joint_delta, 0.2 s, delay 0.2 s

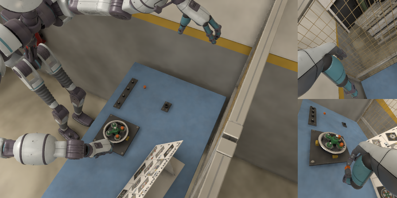R joints 91 60 -78 95 97 -51 -32, 735 -274 67, 1 0 -100, 51 86 1, 3, tips 24 40 133, 28 72 136, 9 54 81. L joints 127 8 -35 42 22 -100 15, 952 188 667, 7 17 -98, -98 -15 -10, 119, tips 21 14 152, 30 -130 154, 6 -130 154. Torso joints 482. Camera 1253 -597 1458, -31 45 -84, 83 56 -1

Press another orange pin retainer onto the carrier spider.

R532471497584463475588497t501510496i501491495m500502498 L498500500500500501500500 T501
